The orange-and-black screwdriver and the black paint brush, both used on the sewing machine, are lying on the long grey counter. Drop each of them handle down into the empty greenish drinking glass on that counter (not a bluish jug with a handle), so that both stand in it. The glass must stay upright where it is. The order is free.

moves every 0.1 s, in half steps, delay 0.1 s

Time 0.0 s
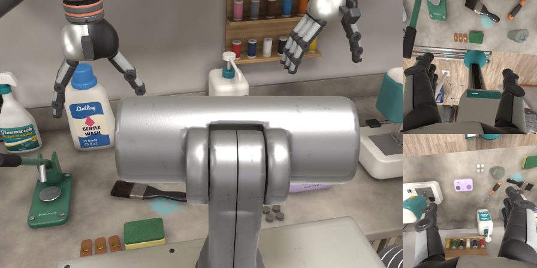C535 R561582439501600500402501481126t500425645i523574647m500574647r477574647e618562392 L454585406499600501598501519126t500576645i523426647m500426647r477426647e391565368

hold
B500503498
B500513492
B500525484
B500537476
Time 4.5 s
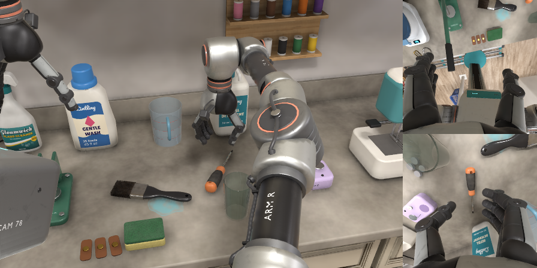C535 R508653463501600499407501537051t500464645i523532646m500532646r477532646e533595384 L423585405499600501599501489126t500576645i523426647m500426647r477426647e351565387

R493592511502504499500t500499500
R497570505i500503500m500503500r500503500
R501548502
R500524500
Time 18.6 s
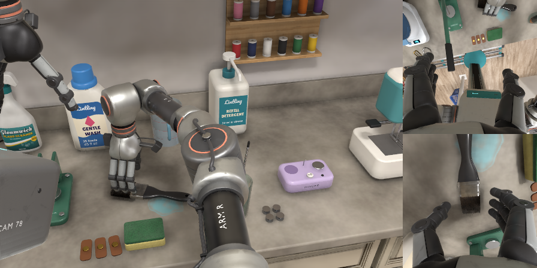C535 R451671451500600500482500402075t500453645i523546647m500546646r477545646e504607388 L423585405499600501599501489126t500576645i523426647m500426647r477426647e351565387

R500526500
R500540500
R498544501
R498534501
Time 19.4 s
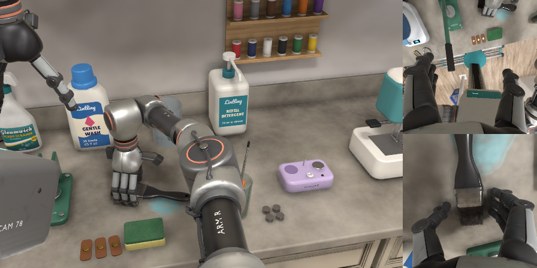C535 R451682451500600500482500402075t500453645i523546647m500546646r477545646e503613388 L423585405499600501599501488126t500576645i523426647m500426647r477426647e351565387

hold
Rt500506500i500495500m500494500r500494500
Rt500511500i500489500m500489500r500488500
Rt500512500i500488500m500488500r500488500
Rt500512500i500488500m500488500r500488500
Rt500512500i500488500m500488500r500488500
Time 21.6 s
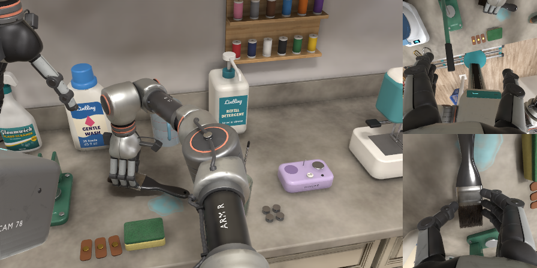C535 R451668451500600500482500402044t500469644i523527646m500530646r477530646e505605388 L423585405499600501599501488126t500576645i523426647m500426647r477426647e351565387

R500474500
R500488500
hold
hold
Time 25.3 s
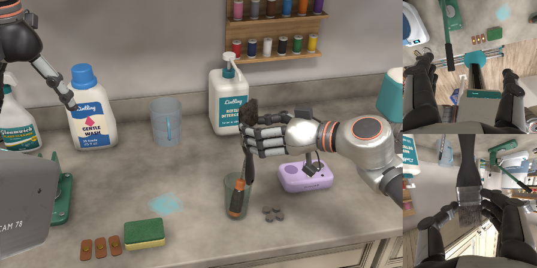C535 R527619426421525556444506418043t500469644i523527646m500530646r477530647e600620317 L423585405499600501599501489126t500576645i523426647m500426647r477426647e351565387

R501570502
R505572503t500521491i500486496m500487497r500488497
R505568503t500483508i500507503m500509504r500510504
R501560502
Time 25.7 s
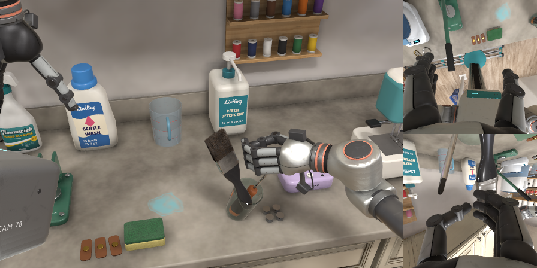C535 R527634427421524556444506418000t500497635i523513643m500512642r477511642e599626316 L423585405499600501599501488126t500576645i523426647m500426647r477426647e351565387

R500550500
R499538498m500505501
R499526498t500495501
R500512500
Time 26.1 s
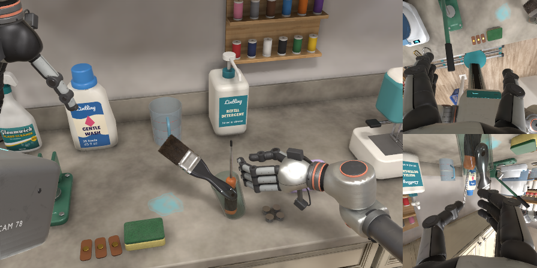C535 R527644427421524556444506418030t500476645i523523647m500523647r477524646e598629315 L423585405499600501599501488126t500576645i523426647m500426647r477426647e351565387

hold
hold
hold
hold
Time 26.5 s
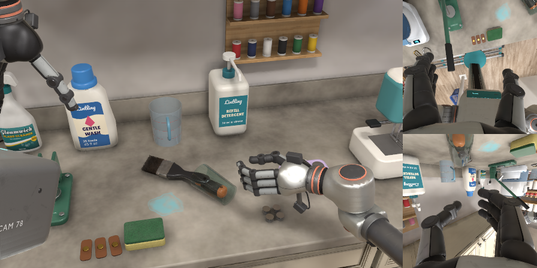C535 R527645427421524556444506418032t500474645i523524647m500524647r477524646e598629315 L423585405499600501599501489126t500576645i523426647m500426647r477426647e351565387

hold
hold
hold
hold
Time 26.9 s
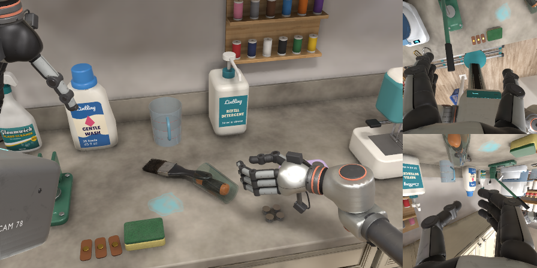C535 R527645427421524556444506418032t500474645i523524647m500524647r477524646e598629315 L423585405499600501599501489126t500576645i523426647m500426647r477426647e351565387

hold
hold
hold
hold
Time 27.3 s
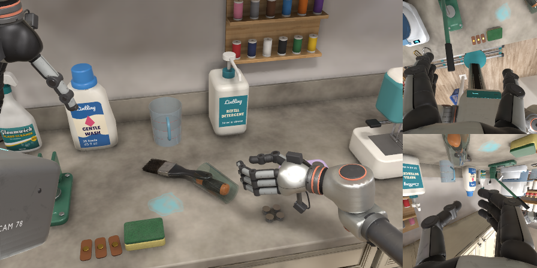C535 R527645427421524556444506418032t500474645i523524647m500524647r477524646e598629315 L423585405499600501599501488126t500576645i523426647m500426647r477426647e351565387

hold
B500500505
B500500517
B500500534
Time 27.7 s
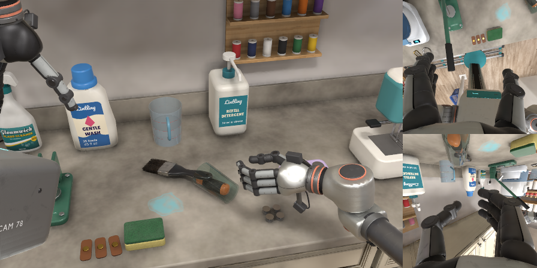C535 R526645428420524555444506417032t500474645i523524647m500524647r477524646e598629319 L422585405499600501599501490126t500576645i523426647m500426647r477426647e349565385

B500500550
B500500559
B500500562
B500500558
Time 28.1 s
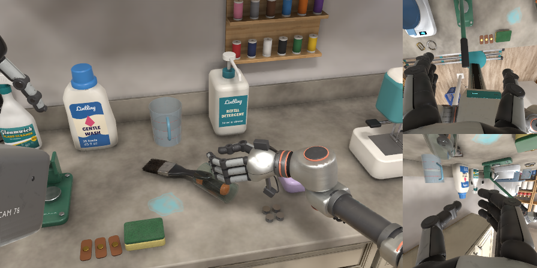C535 R502645439413524542458506409032t500474645i523524647m500524647r477524646e590629345 L403585400499600501600501505126t500576645i523426647m500426647r477426647e333565368

B500500548
B500500533
B500500515
hold
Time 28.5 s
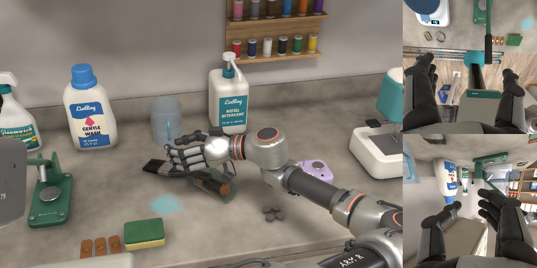C535 R481645446408525530470506405032t500474645i523524647m500524647r477524646e583629360 L388585394500600501598500518126t500576645i523426647m500426647r477426647e325565356

hold
R499500503496500493500t500496500i500505500m500504500r500504500 B500500501
R492500507493502483500t500490500i500510500m500510500r500510500
R487502513488504470500t500485500i500515500m500515500r500515500
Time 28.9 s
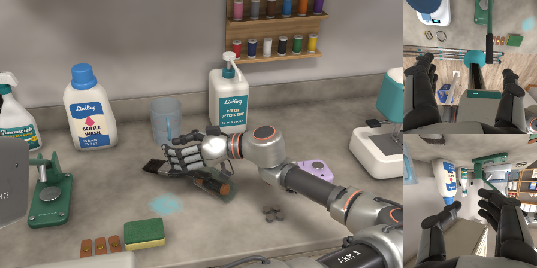C535 R481645446409528530470505405035t500473645i523526647m500525647r477525646e582627362 L389585394499600501598501518126t500576645i523426647m500426647r477426647e325565356

R487504517483504461500t500483500i500517500m500517500r500517500
R488504521479506456500
R485506524478508452500
R483506525480508450500
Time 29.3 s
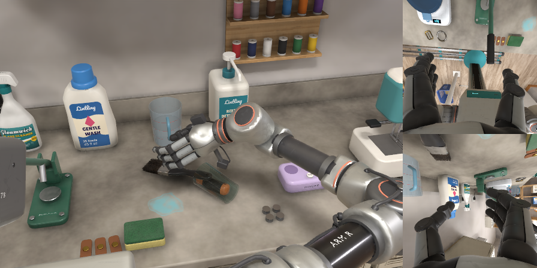C535 R478646450422557528468502405067t500457645i523542647m500542647r477542647e576616373 L389585394499600501598501518126t500576645i523426647m500426647r477426647e325565356

R483506525480506450500i500501500
R481508527478508450500
R478512530478508450500
R479520532478506450500
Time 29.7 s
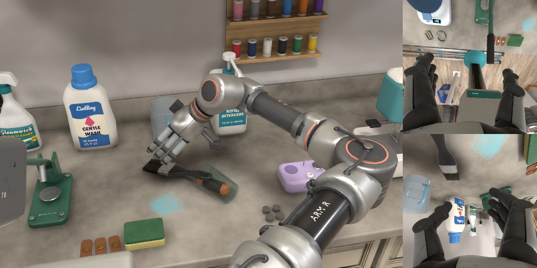C535 R475648456450584520463500407071t500455645i523544647m500544647r477544646e560605389 L388585394499600501598501518126t500576645i523426647m500426647r477426647e325565356

R478526537478506450500
R478532541480508450500
R476538543480508450500
R479544540481506454500
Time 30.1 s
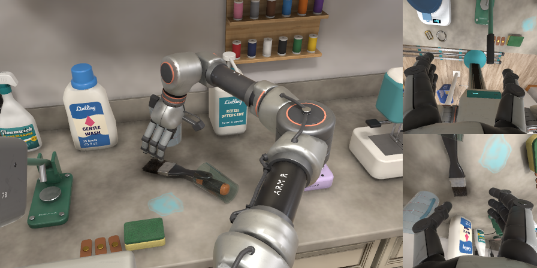C535 R472654464485599507457500410071t500455645i523544647m500544647r477544646e533599402 L389585394499600500598501518126t500576645i523426647m500426647r477426647e325565356

R482546535483504461500
R488550527489502472500
R494554519493502483500
R497548511497500490500
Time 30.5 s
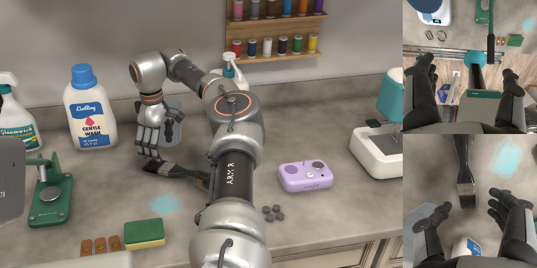C535 R469664472511599496454501411071t500455645i523544647m500544647r477544646e510603407 L388585394499600500598501518126t500576645i523426647m500426647r477426647e325565356

R499536504
R501518502
R500506500501500502500
hold
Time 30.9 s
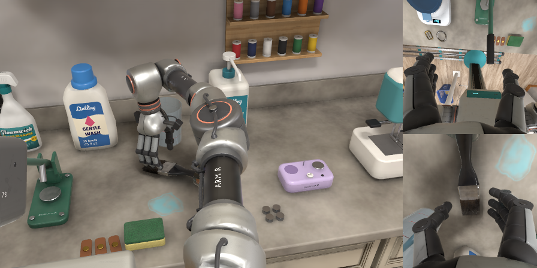C535 R470670473514599495455502411071t500455645i523544647m500544647r477544646e508605408 L389585394499600501598501518126t500576645i523426647m500426647r477426647e325565356

hold
R501516502
R503530503498500501500
R505540503
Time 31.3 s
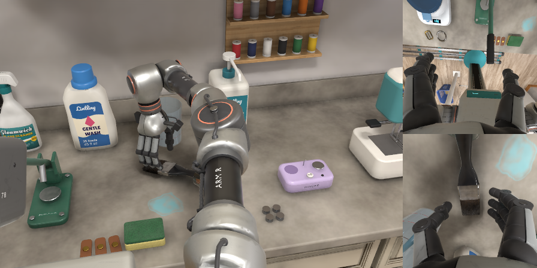C535 R470672473513599495454501411071t500455645i523544647m500544647r477544646e508608408 L388585394499600501598501518126t500576645i523426647m500426647r477426647e325565356

R506542500
R506536498
R502524499500500500500
R502512499
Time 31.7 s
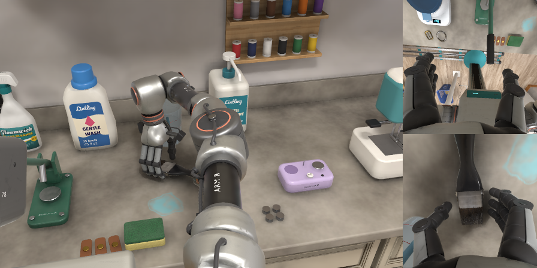C535 R471680473513599494454501411071t500455645i523544647m500544647r477544646e507612408 L389585394499600501598501518126t500576645i523426647m500426647r477426647e325565356

hold
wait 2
Rt500505500i500494500m500495500r500494500
Rt500511500i500489500m500489500r500489500
Rt500512500i500488500m500488500r500488500
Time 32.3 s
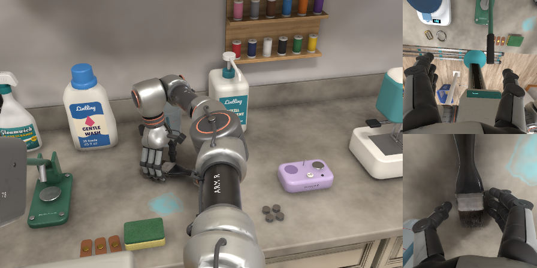C535 R471681473513599494454501411068t500456645i523542647m500542647r477542646e508612408 L389585394499600501598501518126t500576645i523426647m500426647r477426647e325565356

Rt500512500i500488500m500488500r500488500
Rt500512500i500488500m500488500r500489500
Rt500507498i500496499m500496499r500497499
Rt500518495i500492498m500492498r500493499
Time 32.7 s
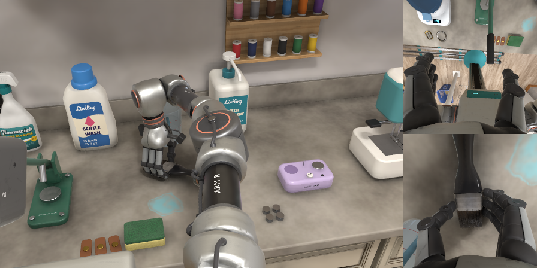C535 R471681473513599494454501411047t500466646i523531647m500530647r477530647e508612408 L388585394499600501598501518126t500576645i523426647m500426647r477426647e325565356

Rt500530489i500487496m500487496r500488497
Rt500531488i500485496m500485496r500486496
R500498500t500532488i500482495m500482495r500483496
R496496499
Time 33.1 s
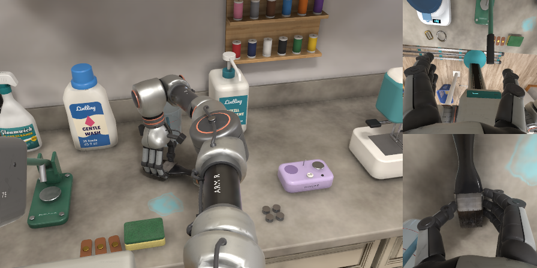C535 R471681473513599494454501411045t500469644i523531647m500531647r477530646e508612408 L389585394499600500598501518126t500576645i523426647m500426647r477426647e325565356

R491492499501496504500t500530489i500481495
R484488497502492506500
R479484494504490507500
R470482493505486509500
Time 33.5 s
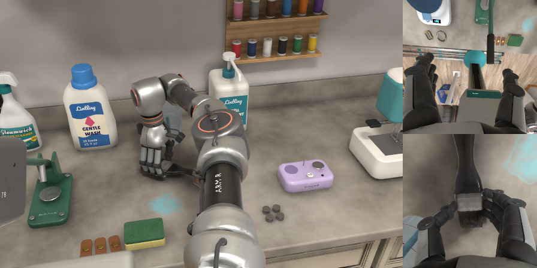C535 R468679473510599496458500409045t500469644i523531647m500531647r477530646e509610408 L389585394499600500598501518126t500576645i523426647m500426647r477426647e325565356

R461480491504482511500
R456480487503480510500
R454480481502484508500
R459480478502490508500
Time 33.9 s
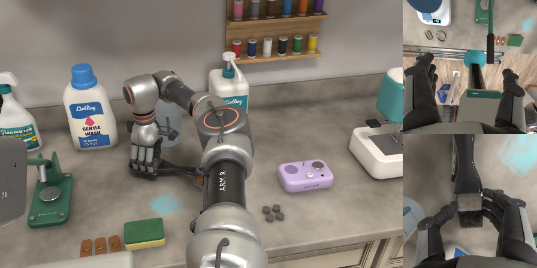C535 R460675470504600500471501404045t500469644i523531647m500531647r477530646e511608408 L389585394499600500598501518126t500576645i523426647m500426647r477426647e325565356

R470484478
R484490484
R494496494499500503500
hold
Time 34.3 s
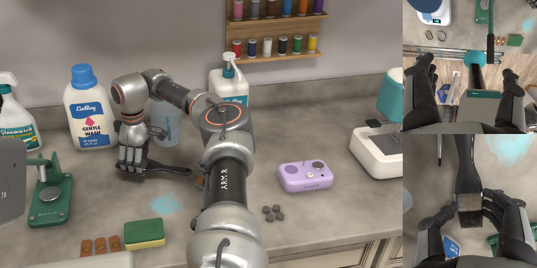C535 R454672466501600501473501404045t500469644i523531647m500531647r477530646e512607408 L389585394499600501598501518126t500576645i523426647m500426647r477426647e325565356

hold
hold
hold
R486504483e496490501
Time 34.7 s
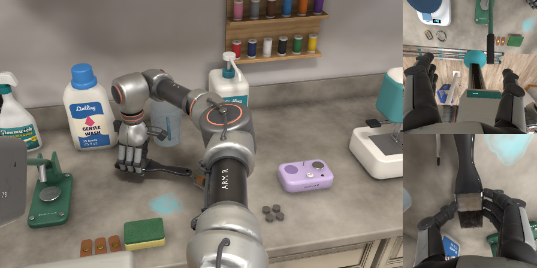C535 R454672466500600501473500404045t500469644i523531647m500531647r477530646e512607408 L389585394499600501598501518126t500576645i523426647m500426647r477426647e325565356

R469510468499502498500e494494500
R456516455499504498500e490504501
R450524449500504500500e490506501
R459528459
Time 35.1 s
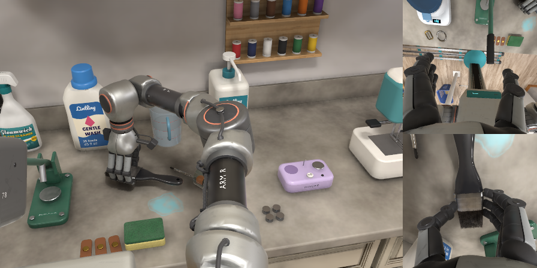C535 R445676457501600501471501404045t500469644i523531647m500531647r477530646e510607408 L388585394499600500598501518126t500576645i523426647m500426647r477426647e325565356

R472528471
R484526484
R494520494
R499510496
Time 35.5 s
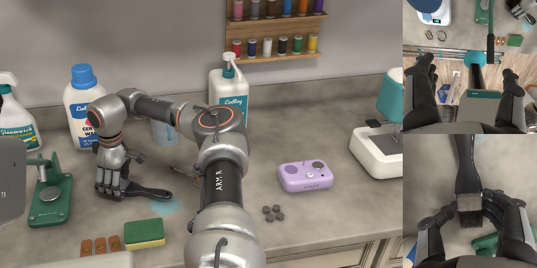C535 R441682453500600501471501404045t500469644i523531647m500531647r477530646e508609408 L389585394499600500598501518126t500576645i523426647m500426647r477426647e325565356

hold
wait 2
Rt500516496i500490498m500491498r500491498
R501498502t500499500i500499500m500499500r500499500
R501494502i500501500m500501500r500501500
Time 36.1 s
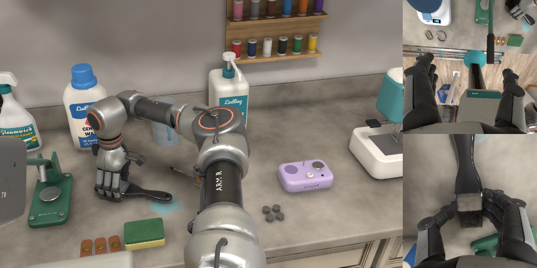C535 R441682453500600501471501404045t500468644i523531647m500531647r477530646e509609408 L389585394499600501598501518126t500576645i523426647m500426647r477426647e325565356

R500490500t500499500i500502500m500502500r500502500
R504476499t500499500i500503500m500503500r500503500
R509460501t500498500i500503500m500503500r500503500
R518438503499502498500t500492500i500508500m500508500r500508500
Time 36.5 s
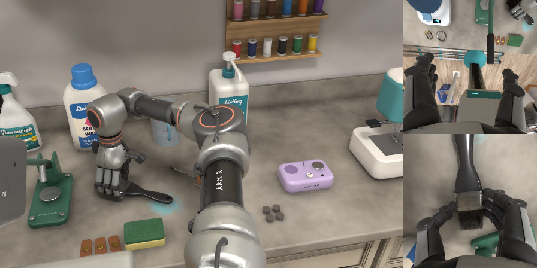C535 R442678453500600501471501404050t500465645i523534647m500534647r477533646e510606408 L388585394499600500598501518126t500576645i523426647m500426647r477426647e325565356

R528420503497506497500t500487500i500513500m500513500r500513500
R550424505496512493500t500482500i500517500m500517500r500517500
R572440508492518488500t500480500i500518500m500518500r500519500
R592462510488526483500m500513500r500514500
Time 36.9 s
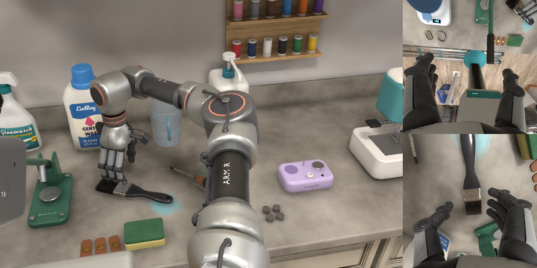C535 R450662454504600498465500406077t500453645i523548647m500547647r477547647e516598406 L388585394499600501598501518126t500576645i523426647m500426647r477426647e325565356

R607478512486534477500
R613484510486536475500
R614486507486534475500
R607492507487528479500
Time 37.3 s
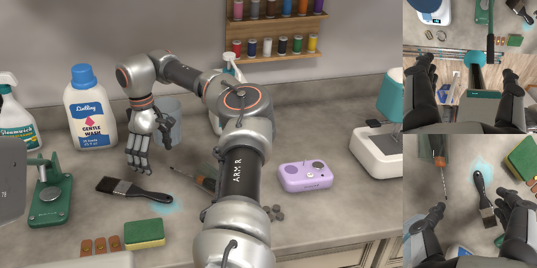C535 R474657456518597486443498418098t500442645i523557647m500557647r477557647e522595405 L389585394499600501598501518126t500576645i523426647m500426647r477426647e325565356

R602502509491524484500
R587514510494516489500
R572522508496508493500
R552520506
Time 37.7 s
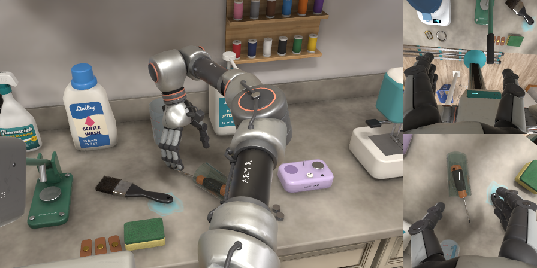C535 R495658457524594476431500428099t500441645i523557647m500557647r477557647e529597404 L389585394499600501598501518126t500576645i523426647m500426647r477426647e325565356

R533516504
R518508503
hold
hold
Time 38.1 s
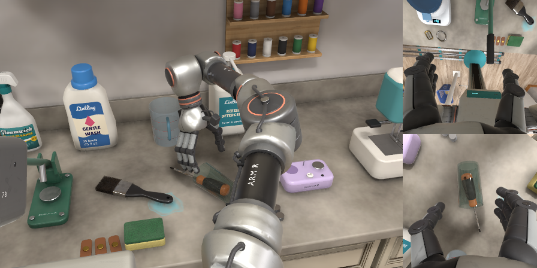C535 R501660458525594476430500428099t500441645i523557647m500557647r477557647e531598403 L389585394499600501598501518126t500576645i523426647m500426647r477426647e325565356

hold
R505522496
R511546490
R517562486e518518496
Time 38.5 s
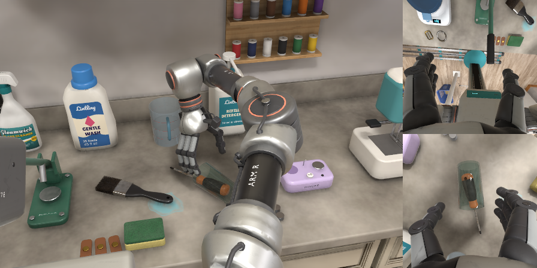C535 R502665457525594476430500428099t500441645i523557647m500557647r477557647e533600403 L388585394499600501598501518126t500576645i523426647m500426647r477426647e325565356

R518568486e520524496
R515556487e516522497
R510538491e513516496
R505516496
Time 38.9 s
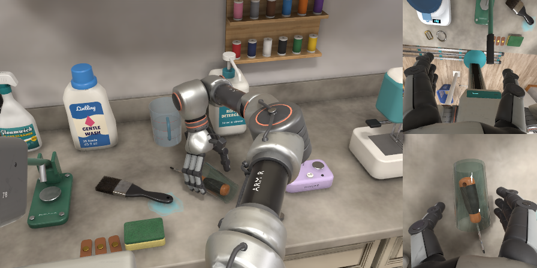C535 R506677455525594476430500428099t500441645i523557647m500557647r477557647e536605402 L389585394499600500598501518126t500576645i523426647m500426647r477426647e325565356

hold
R498500501
hold
R500500500t500505500i500499500m500499500r500498500
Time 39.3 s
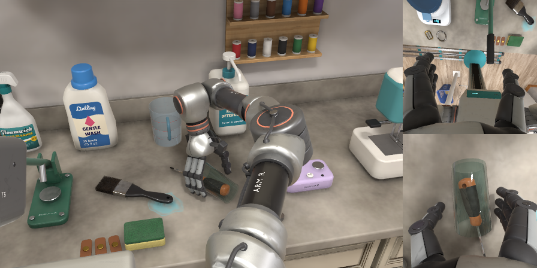C535 R506678455525594476430500428099t500441645i523557647m500557647r477557647e536605402 L388585394499600501598501518126t500576645i523426647m500426647r477426647e325565356

Rt500511500i500493500m500493500r500492500
Rt500514500i500489500m500490500r500488500
Rt500510500i500489500m500489500r500488500
Ri500489500m500489500r500488500
Rt500503500i500489500m500489500r500488500
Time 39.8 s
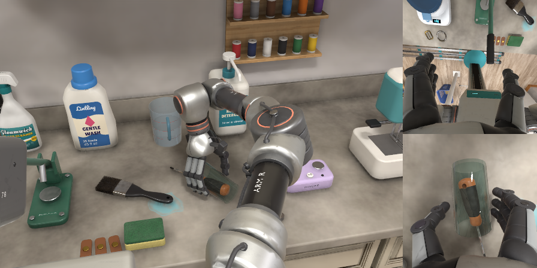C535 R506678455525594476430500428077t500453645i523547647m500547647r477546647e536605402 L389585394499600501598501518126t500576645i523426647m500426647r477426647e325565356

Rt500504500i500489500m500489500r500495500
Rt500506500i500495500m500495500r500501500
Rt500508500i500496500m500500499
Rt500499500m500498500r500497500
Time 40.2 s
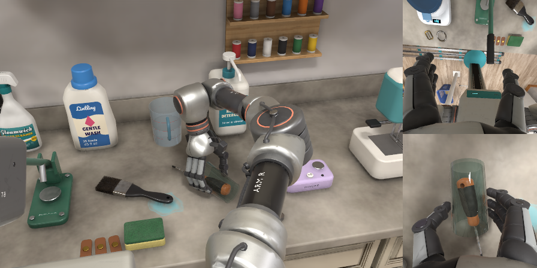C535 R506678454525594476430500428064t500456645i523538647m500538647r477540647e536605402 L388585394499600501598501518126t500576645i523426647m500426647r477426647e325565356

Rt500507499i500493499m500493499r500491499
Rt500517497i500488497m500487498r500485498
Rt500525495i500485497m500485498r500485498
Rm500487498r500488498
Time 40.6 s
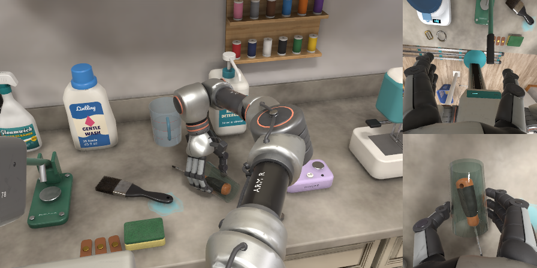C535 R506678454525594476430500428060t500458645i523535646m500536646r477535646e536605402 L389585394499600501598501518126t500576645i523426647m500426647r477426647e325565356

Rt500526495i500485498m500485498r500487498
R501496496506498504500t500523496m500486498r500488498
R501490491509498510500t500522496i500486498
R504482486514496517500t500521496i500487498m500488498r500489498
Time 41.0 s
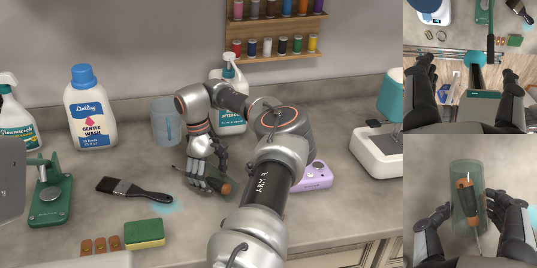C535 R506677454522595479431500428060t500458645i523534647m500536646r477534646e540604400 L388585394499600500598501518126t500576645i523426647m500426647r477426647e325565356

R507476483519494521500t500520497i500488498r500490499
R508472479523494526500t500519497
R508472479524494528500
R510474478524492528500t500518497i500489498m500489498
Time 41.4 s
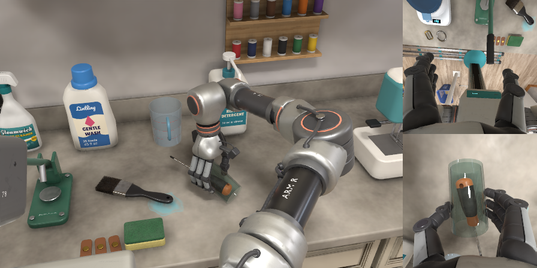C535 R507672450505600497435501424060t500458645i523534647m500536646r477534647e558602390 L389585394499600500598501518126t500576645i523426647m500426647r477426647e325565356

R512478477524492530500r500491498
R513480477523492531500
R515484474523494531500
R515486476523494531500
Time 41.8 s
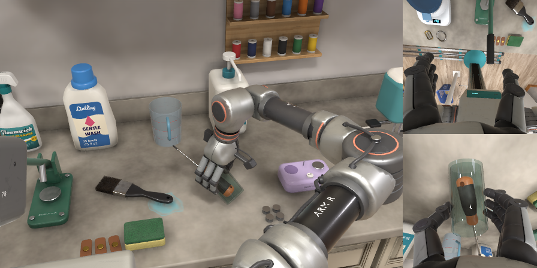C535 R509668445483597515439501421060t500458645i523534647m500535646r477534646e574604375 L389585394499600500598501518126t500576645i523426647m500426647r477426647e325565356

R518488477523492531500
R518490477521492531500
R518492477521492531500
R520496477521492531500
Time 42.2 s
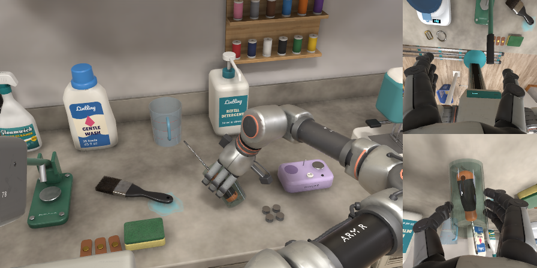C535 R513666440460587528443501418060t500458645i523534647m500535646r477534646e586609359 L389585394499600500598501518126t500576645i523426647m500426647r477426647e325565356

R520498479521492533500
R520498479521492533500
R521502481519492534500
R521504481519492534500
